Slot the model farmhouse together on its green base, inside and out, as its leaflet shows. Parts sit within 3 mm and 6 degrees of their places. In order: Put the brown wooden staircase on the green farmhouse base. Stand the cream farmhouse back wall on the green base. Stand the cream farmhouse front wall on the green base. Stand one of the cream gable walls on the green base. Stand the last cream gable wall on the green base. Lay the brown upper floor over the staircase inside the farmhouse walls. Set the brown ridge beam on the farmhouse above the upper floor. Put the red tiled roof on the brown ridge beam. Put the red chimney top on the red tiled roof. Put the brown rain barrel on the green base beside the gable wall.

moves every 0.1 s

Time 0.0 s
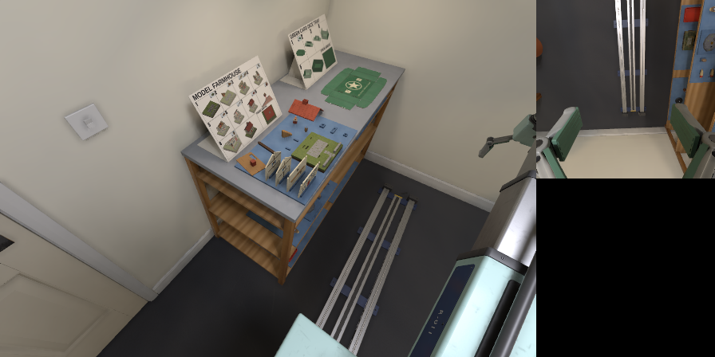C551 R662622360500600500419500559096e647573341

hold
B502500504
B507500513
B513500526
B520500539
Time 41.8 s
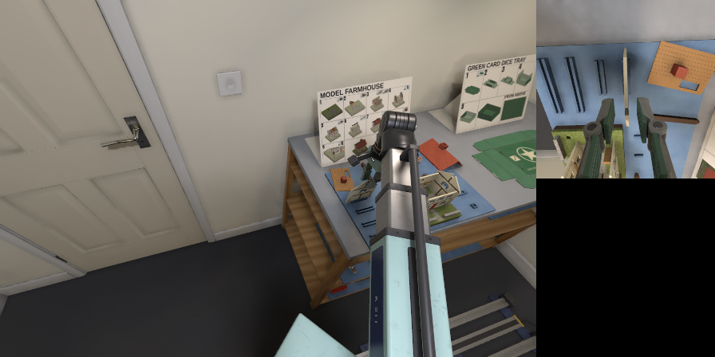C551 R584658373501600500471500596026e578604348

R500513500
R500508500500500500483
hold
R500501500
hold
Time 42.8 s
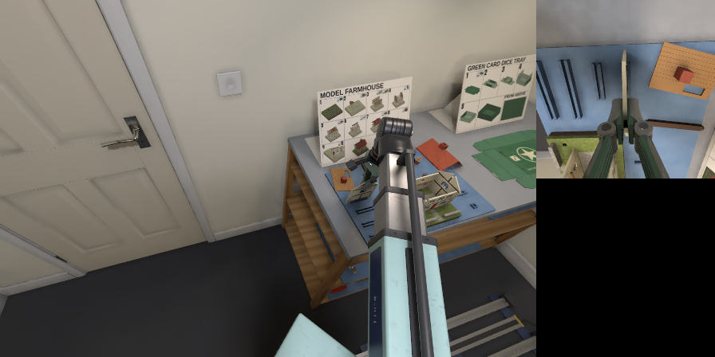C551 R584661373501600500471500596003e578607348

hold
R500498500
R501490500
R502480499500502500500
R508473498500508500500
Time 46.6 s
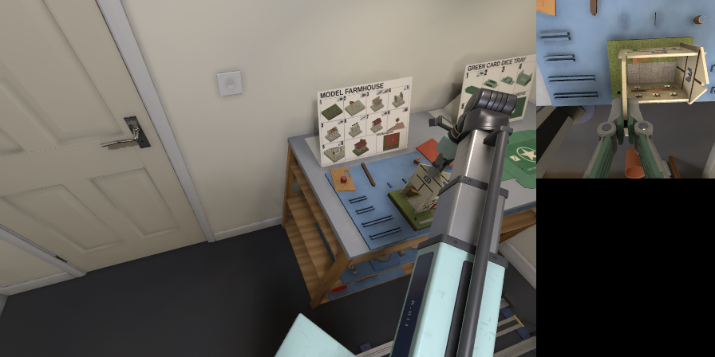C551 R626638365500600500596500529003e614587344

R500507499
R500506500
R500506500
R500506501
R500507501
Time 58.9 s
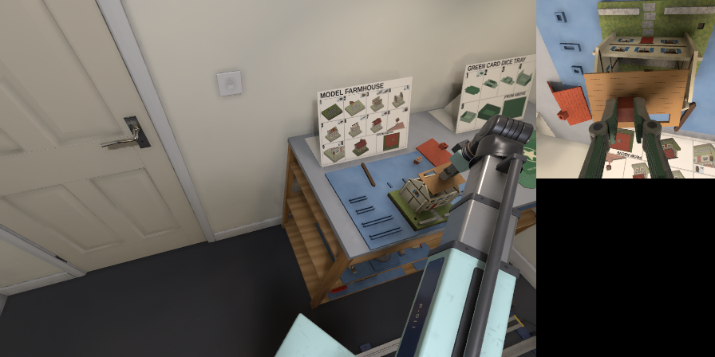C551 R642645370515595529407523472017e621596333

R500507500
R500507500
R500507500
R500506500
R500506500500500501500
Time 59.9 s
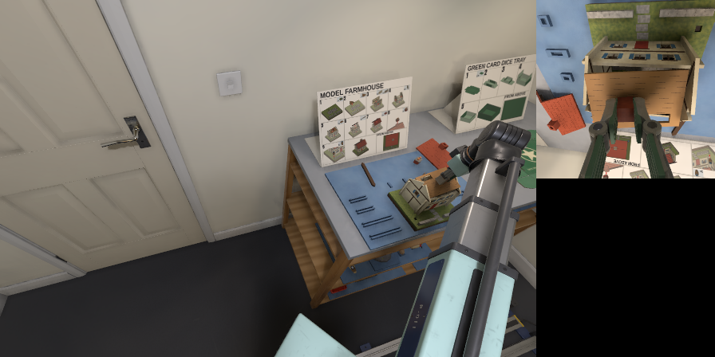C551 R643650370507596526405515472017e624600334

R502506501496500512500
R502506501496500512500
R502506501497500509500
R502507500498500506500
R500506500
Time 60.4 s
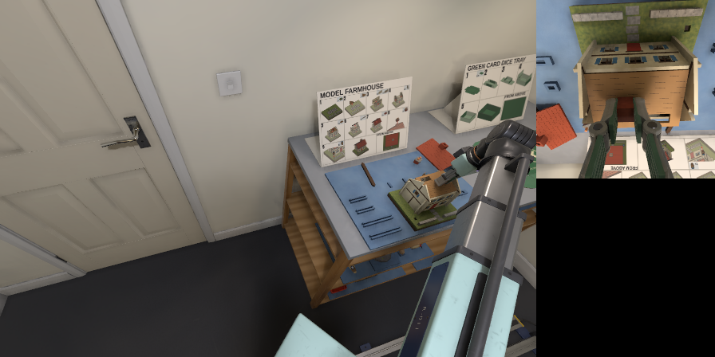C551 R644653370494597522404500471017e632601338

R500506500
R499506500
R499507500
R500507500
R500507500
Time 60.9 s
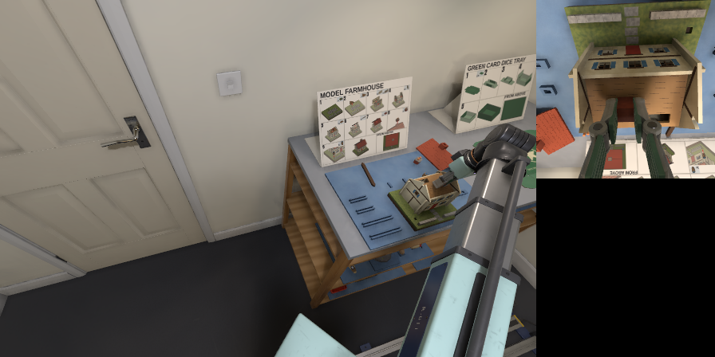C551 R643656370493597522404500471017e633604338

R501507500498500499500
R500506501495500499500
R500506502492500498500
R499505503490500497500
R500505502489500496500
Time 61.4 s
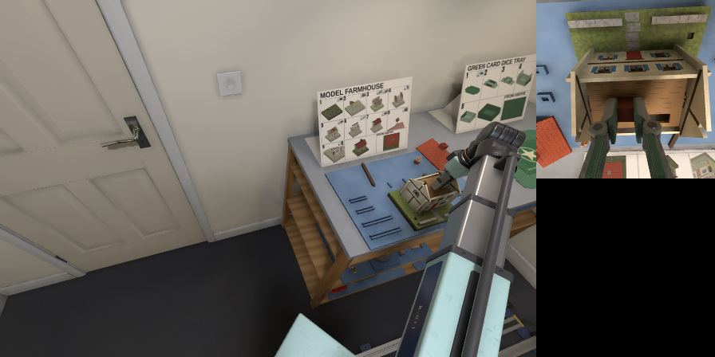C551 R643659371496599513404500471017e632605342

R499505502488500496500
R500506502489500497500
R500506501
R500507501496500499500
R500507500
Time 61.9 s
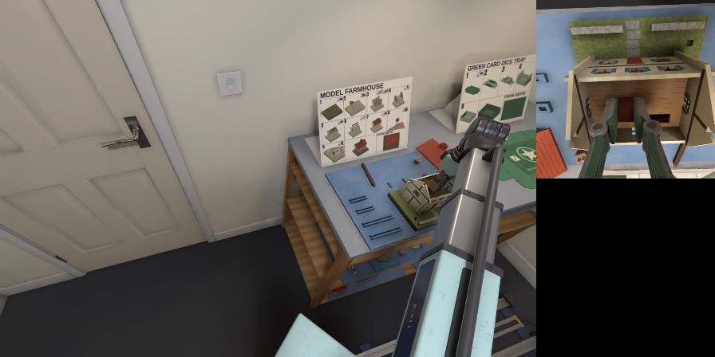C551 R643661371499600501404500471017e630607350

R500507501
R500506501
R500506500
R500506500
R499505500
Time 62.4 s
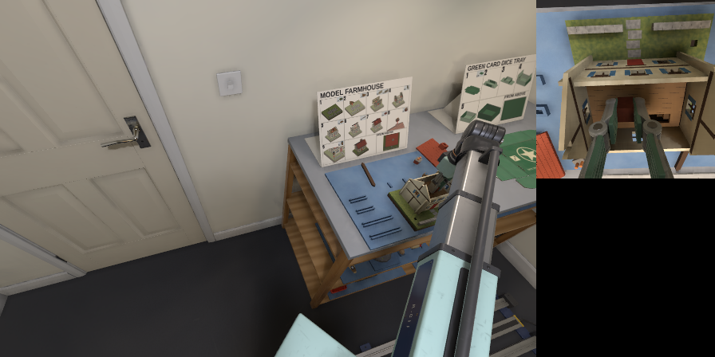C551 R643664372500600500404500471017e630609351

hold
R500500500
R500500500
hold
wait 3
R500500500500500500515
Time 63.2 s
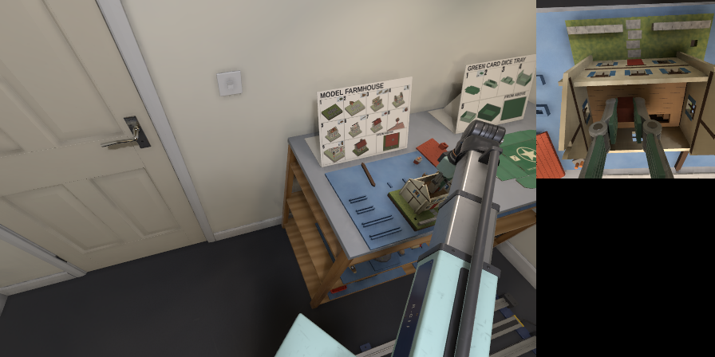C551 R643664371500600500404500471017e630609350

R500500500500500500511
hold
hold
hold
hold
R500496500
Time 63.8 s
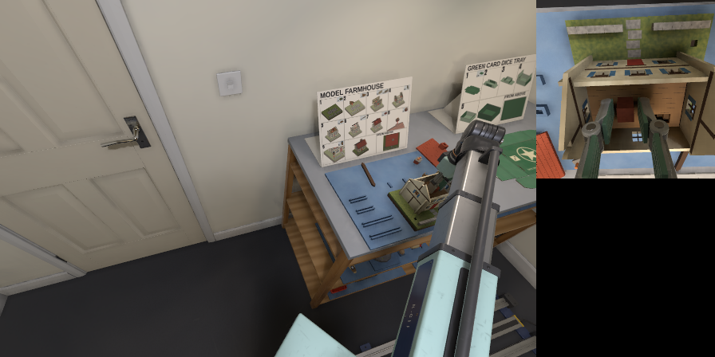C551 R643664371500600500404500471028e630609350

R500487500
R498474501
R495460503
R488457508500501500504
R478465515500502500500
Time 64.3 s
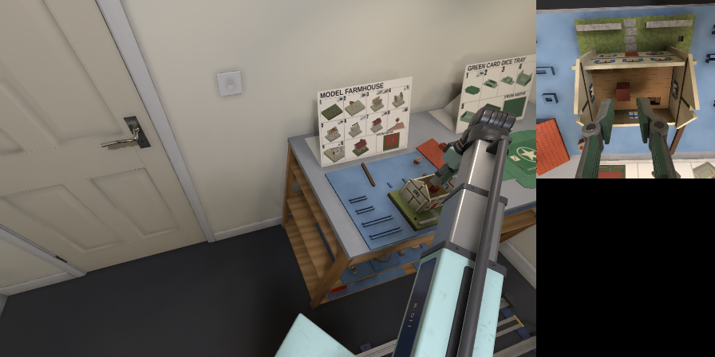C551 R642652373500600501404500471030e629599351

R468484524500504500500
R458506532500505500500
R451522537500506500500
R447532539500506500500
R445536539500506500500
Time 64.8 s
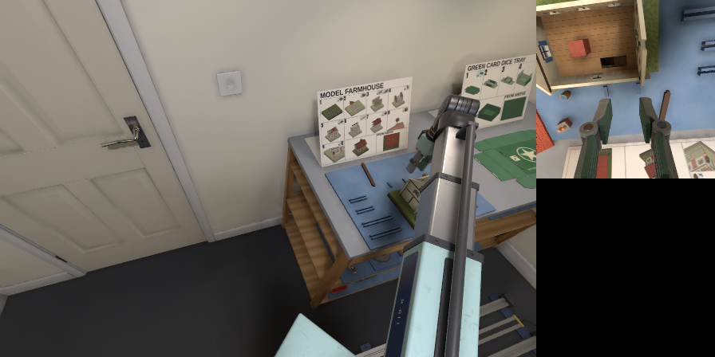C551 R624654386500600500402500478032e614601363

R446536540500506500504
R449535538500505500500
R457532534501505500500
R467528526
R479524517501503501500
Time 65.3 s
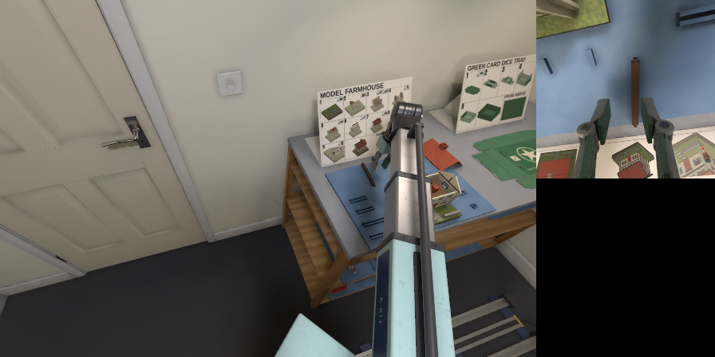C551 R603669401501600500401501486036e596613377

R489518509
R496513504
R498508501500500500503
R500504500500500500503
R500501500500500500503
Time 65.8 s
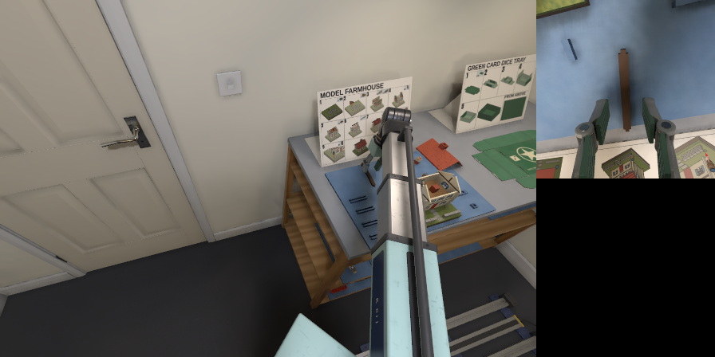C551 R600674404500600501401500488039e593618379

R500500500500500500495
hold
hold
hold
hold
R501507500500499500500
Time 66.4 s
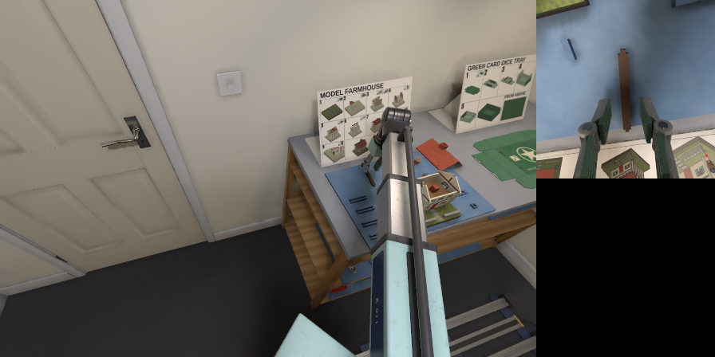C551 R600674404500600501401500488034e593618379

R502515500500499499500
R501519501
R500517501
R500511500
R500507500500500500483
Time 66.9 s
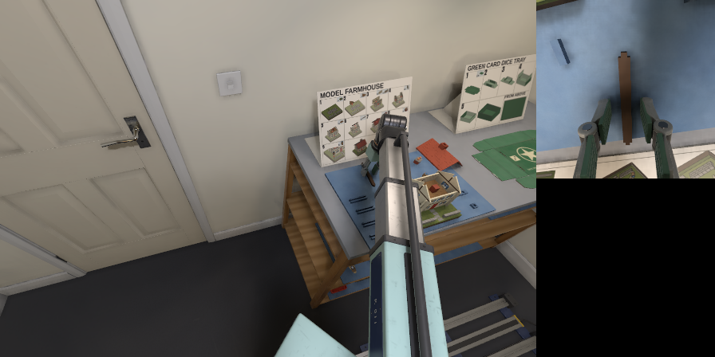C551 R601681404501600500401501487034e593624380

hold
hold
hold
R500500500500500500490
hold
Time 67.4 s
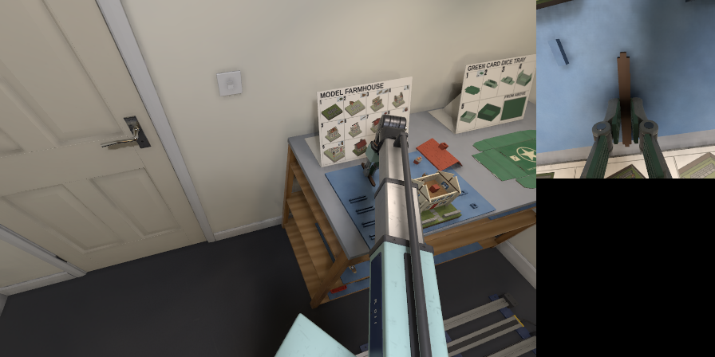C551 R601681404501600500401501487011e593624380

hold
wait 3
R500499500
R500491499
R501481499500501500500
R505467495500506500500
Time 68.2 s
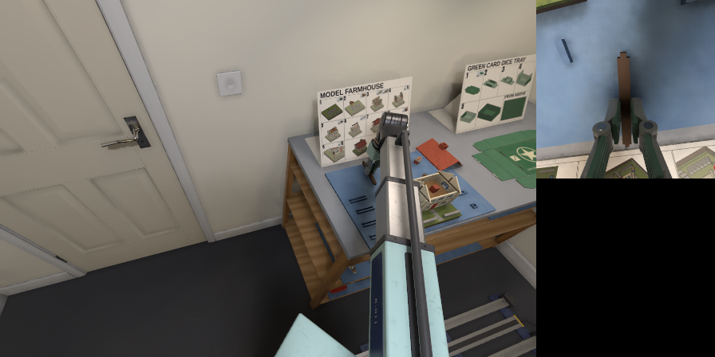C551 R601678404501600501401501487011e593622379

R511459490500512500500
R522457482501522500500
R531460474501530499500
R537465469501536499500
R538469466501539499500
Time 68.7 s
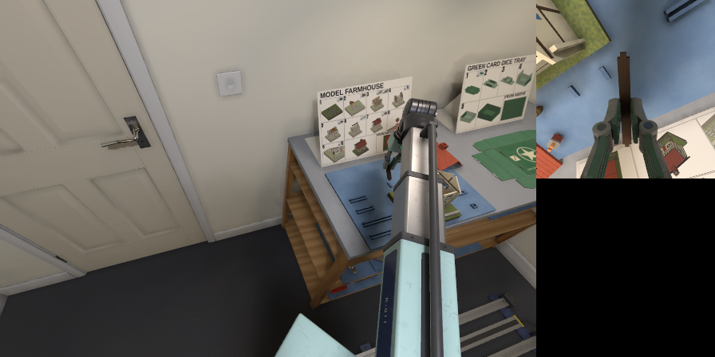C551 R612660394502600501403502526011e601607372

R539470466501540499500
R539471466501541499500
R540470467502540499500
R540471467502540499500
R539471468502539499500
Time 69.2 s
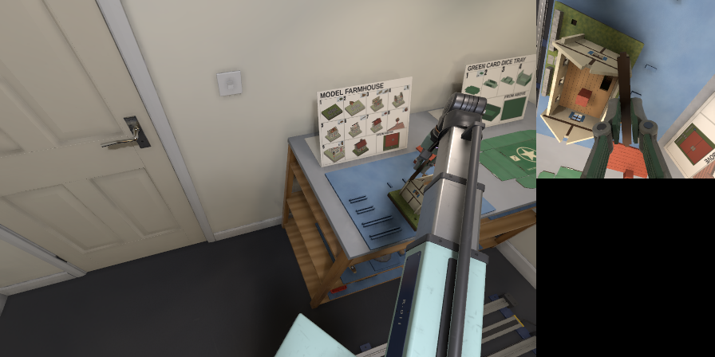C551 R628649381504600502431501573011e615596358

R537473470502537500500
R530480475501530500500
R522491481501523500500
R512503489500514499500
R505511494500508499500
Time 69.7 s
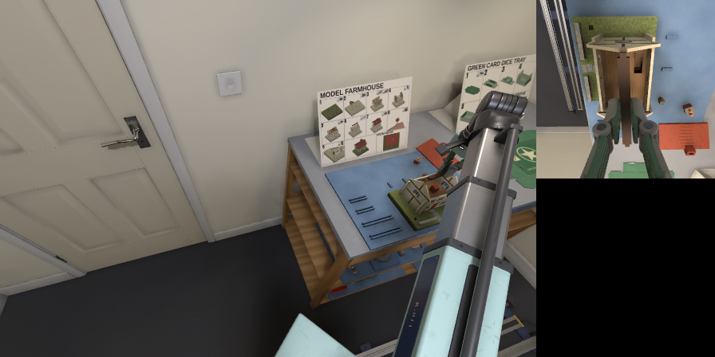C551 R640642371505600502469500595011e625590349

R502512498
R501508499
R500504500
hold
hold
hold
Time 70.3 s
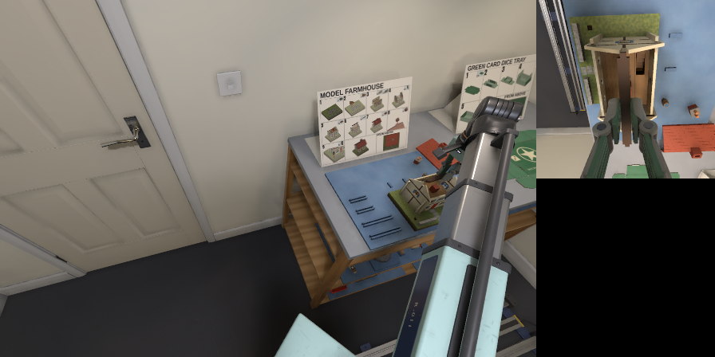C551 R640645370506600502471500596011e625593348

hold
R501501500500500501500
R501502501
R501504501
R500505501
R500506500
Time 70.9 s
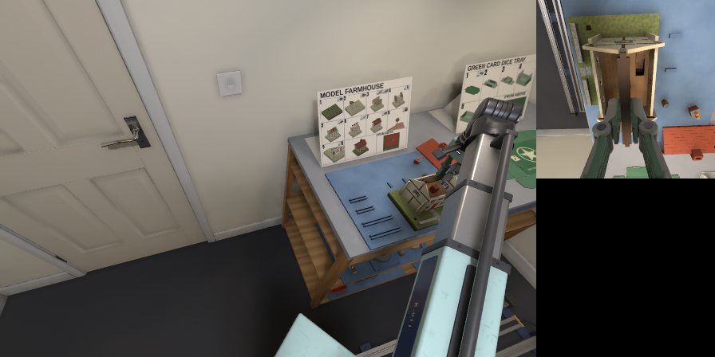C551 R641646371505600502471500596011e625594348

R500506500500500501500
R499506500499500502500
R499505500499500503500
R499505500499500504500
R500505499499500504500
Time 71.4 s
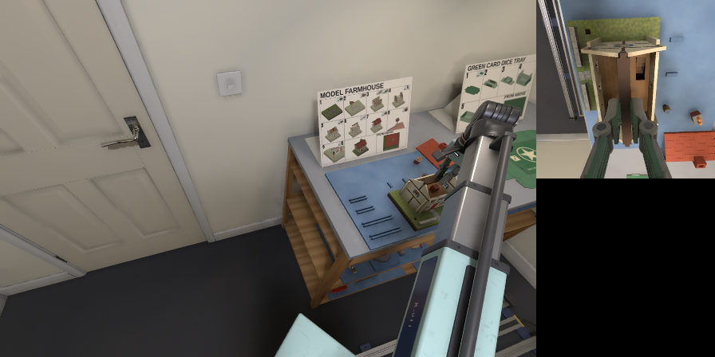C551 R640649371501600501471500596011e627596349

R501505500
R501505500
R500506500
R500506500
hold
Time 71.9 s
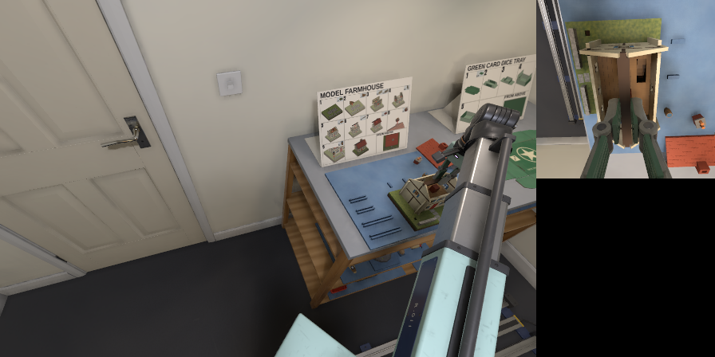C551 R641651371500600500471499596011e628598349

R500500500
hold
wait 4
R500500500500500500514
R500500500500500500513
hold
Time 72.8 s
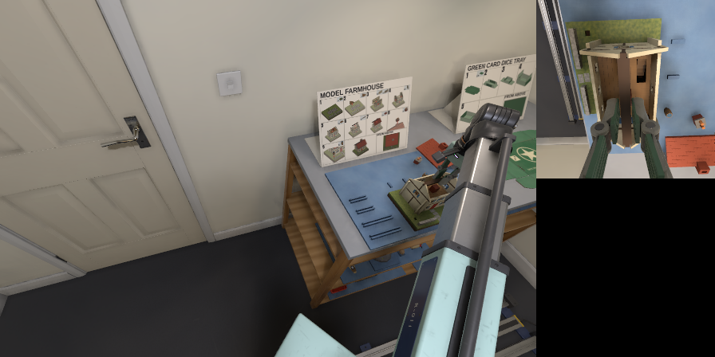C551 R641650370500600500471500596023e628598349

hold
R500499500
R501491501
R502481503500499500500
R507475509500495500500
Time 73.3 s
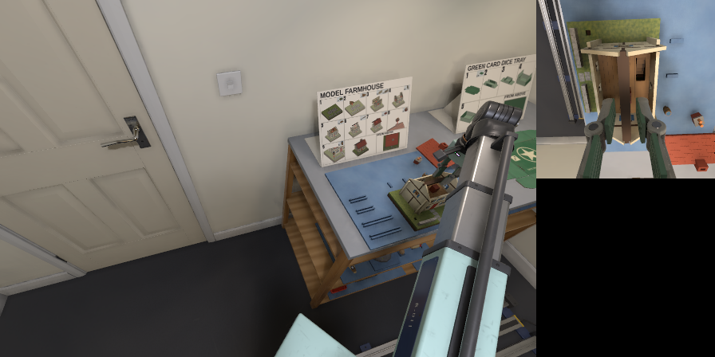C551 R641648371500600500470500596024e628595350

R513476517500488501504
R522488530500479501500
R530502541500470501507
R536514551500464501500
R540520556500460501500
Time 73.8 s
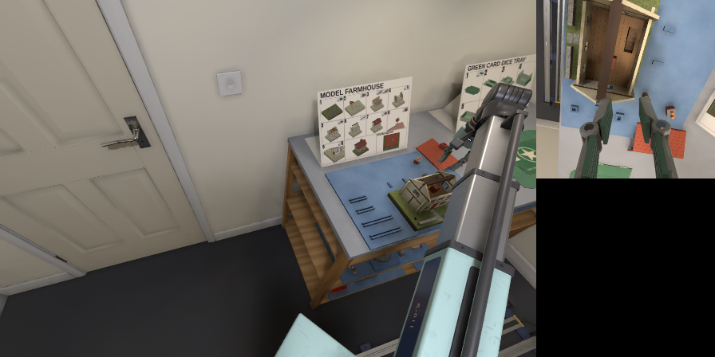C551 R649643382498600500446499584031e638592363

R541520558501459502500
R542519557501458502505
R542518558501458502500
R543518559502458501503
R543519560502458501500
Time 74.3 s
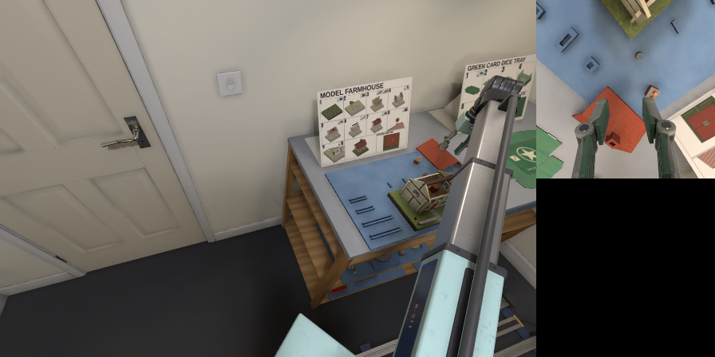C551 R668653409495600499405496531040e657599389

R544519559502458502500
R540518555502462502500
R534516549502467501500
R524513535502476501500
R515512522501484500506
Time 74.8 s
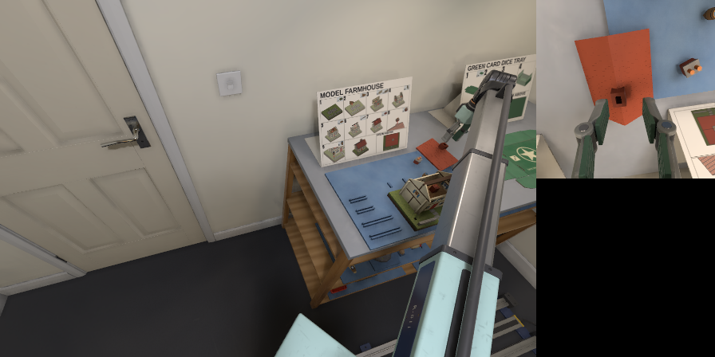C551 R684660432494600499403493477040e674605412

R508510510501492500500
R504508504
hold
R500502500500500500506
R500500500500500500506
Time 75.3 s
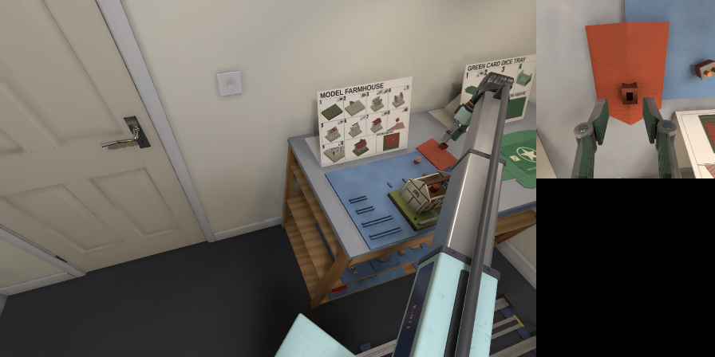C551 R686663435494600499405493470045e676608415

R500500500500500500497
R500500500
hold
hold
R497507497
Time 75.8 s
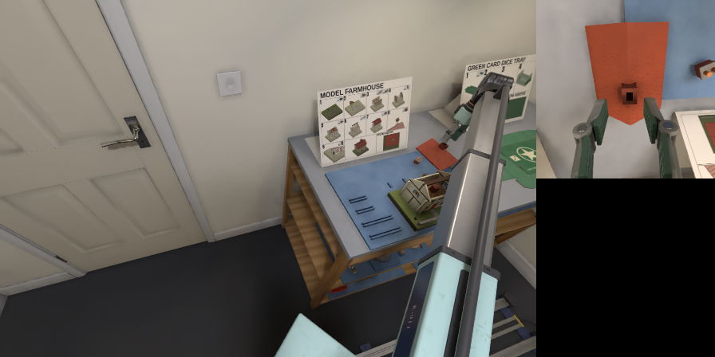C551 R686663435494600499405493470042e676608415

R495515495
R494522495
R496522497
R499517499
R500511500500500500483
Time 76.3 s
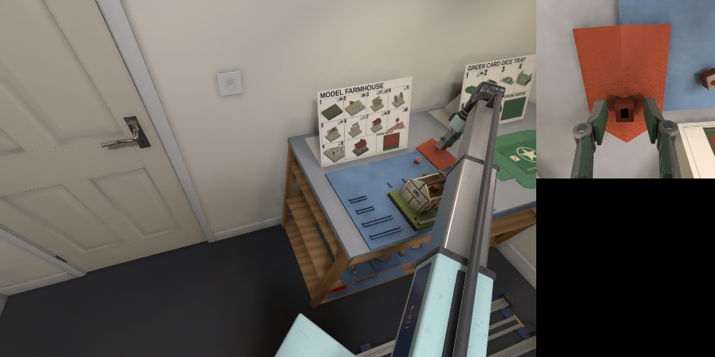C551 R685671433493600499405493470042e675615413

hold
hold
hold
hold
hold
R500500500500500500486
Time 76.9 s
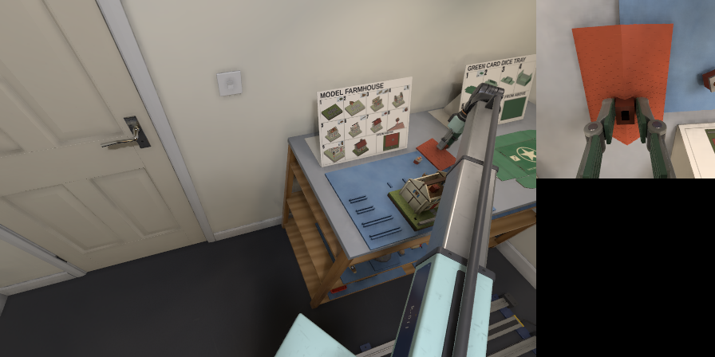C551 R685672433494600499405493470025e675616413

hold
hold
hold
R500498500
R500490500
R500478500
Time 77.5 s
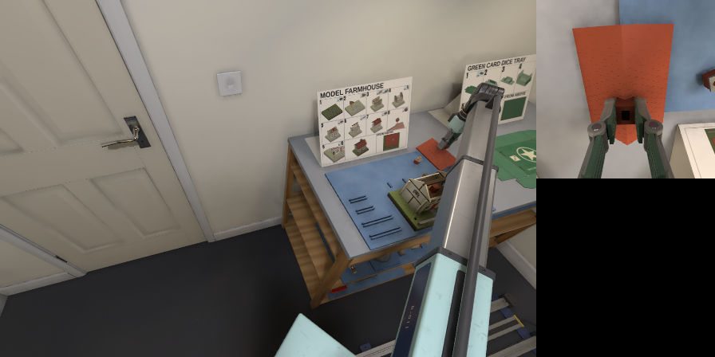C551 R685671433494600499405493470019e675615413

R498462497500502500500
R495449491499506499500
R487442479499514499500
R479442467499523499500
R471453455499532499500
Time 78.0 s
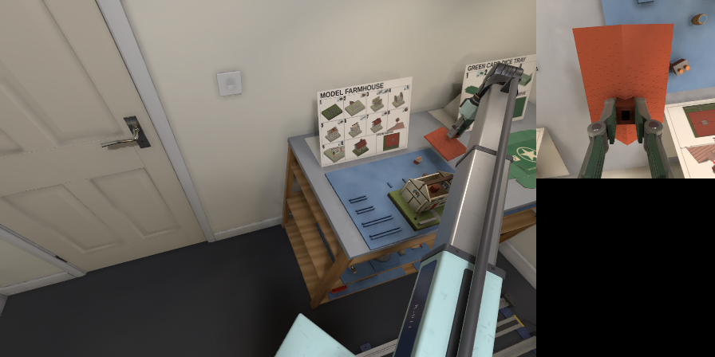C551 R681650427495600499401494484019e671596407

R465465448498538498500
R462475444498541498500
R461481444498542498500
R461483444499542498500
R461485445499543498500
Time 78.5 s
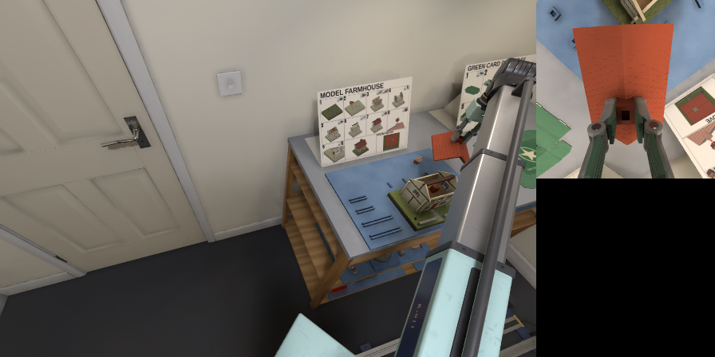C551 R665638404497600500410498543019e654586384

R461485445499543499500
R461486445499542499500
R462489446499540499500
R465495449500538499500
R472510459500531499500
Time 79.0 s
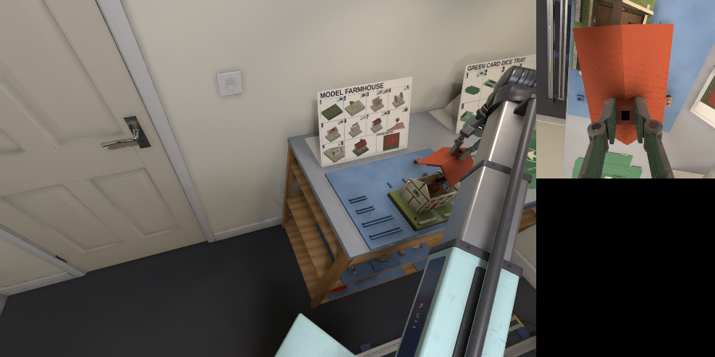C551 R649633380500600500451500587019e636582360

R480524470500523499500
R489529484500513500500
R494526493500506500500
R498517497
R499510499
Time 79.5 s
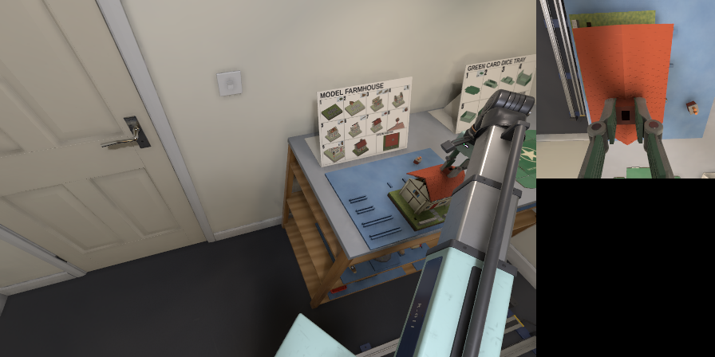C551 R644643372500600500471500596019e630591351

hold
hold
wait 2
R500500499
R500500498
R500501498499500499500
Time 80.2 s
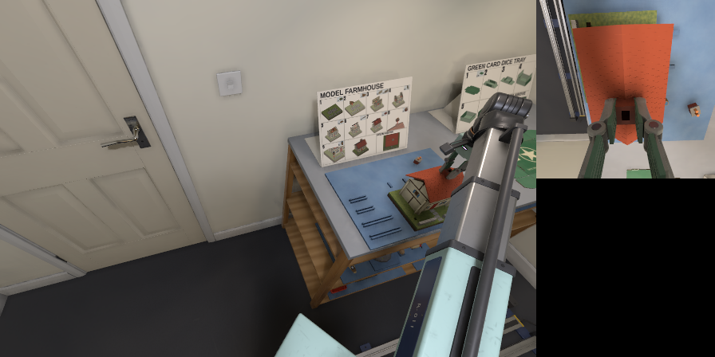C551 R644644372500600500471500596019e630592351

R501503499
R501505500
R501506500
R500506499
R500506499
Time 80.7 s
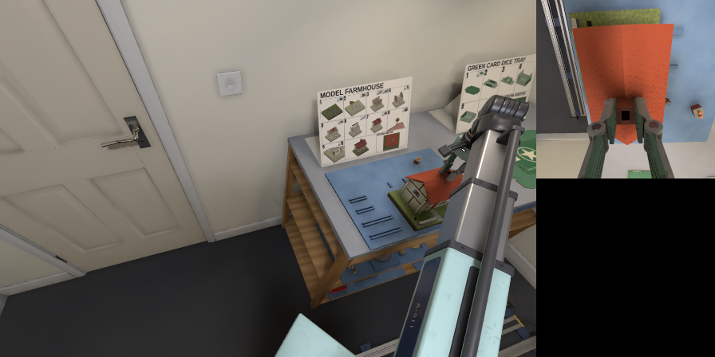C551 R644646372501600500471501596019e630594351

R500506499
R500506500
R500505500
R500500500500500500500
hold
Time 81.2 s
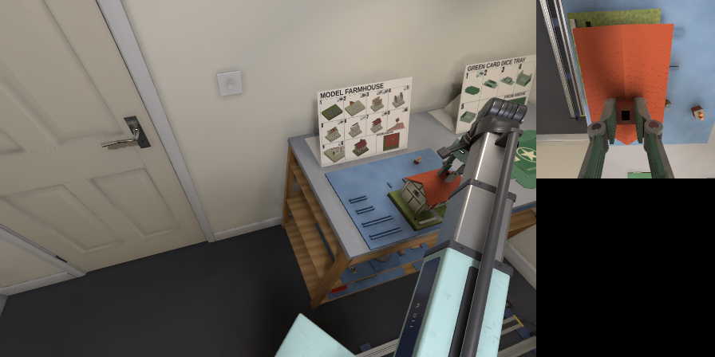C551 R644647372501600500471500596019e630595351

hold
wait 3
R500500500500500500515
R500500500500500500513
hold
hold
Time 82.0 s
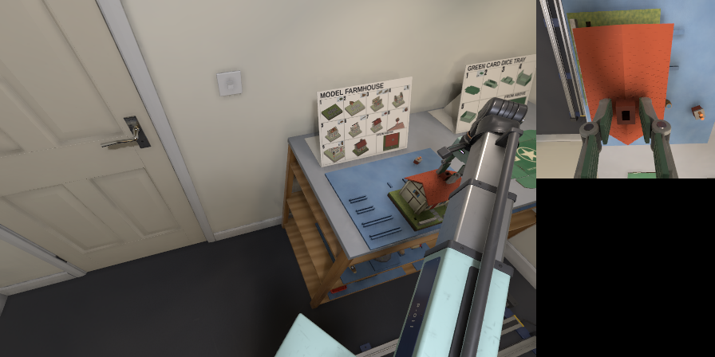C551 R644647371501600500471500596033e630595351

R500498500
R500491500
R500481500
R502473505500498500500
R504472512500497500505
